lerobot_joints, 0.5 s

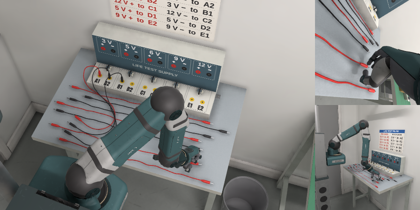R joints 38 51 133 -45 -30, 396 -266 17, -8 -32 -95, 97 -25 0, 10, tips 17 29 107, 18 65 108, 6 43 74. Torso joints 706. Base. Camera -316 -374 1517, 52 20 -83, 36 -93 0
{"j1.pos": 37.9, "j2.pos": 50.8, "j3.pos": 132.6, "j4.pos": -44.5, "j5.pos": -29.7, "grip.pos": 10, "thumb_x.pos": 17.3, "thumb_y.pos": 29.1, "thumb_z.pos": 106.7, "index_x.pos": 17.9, "index_y.pos": 64.7, "index_z.pos": 108.1, "middle_x.pos": 6.5, "middle_y.pos": 43.2, "middle_z.pos": 74.3, "t1.pos": 706.0, "forward.pos": 0.0, "left.pos": 0.0, "turn_left.pos": 0.0}

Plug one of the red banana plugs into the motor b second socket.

{"j1.pos": 37.2, "j2.pos": 53.4, "j3.pos": 129.9, "j4.pos": -44.2, "j5.pos": -29.2, "grip.pos": 11, "thumb_x.pos": 17.3, "thumb_y.pos": 29.0, "thumb_z.pos": 106.7, "index_x.pos": 17.9, "index_y.pos": 64.8, "index_z.pos": 108.1, "middle_x.pos": 6.5, "middle_y.pos": 43.2, "middle_z.pos": 74.4, "t1.pos": 706.0, "forward.pos": 0.0, "left.pos": 0.0, "turn_left.pos": 0.0}
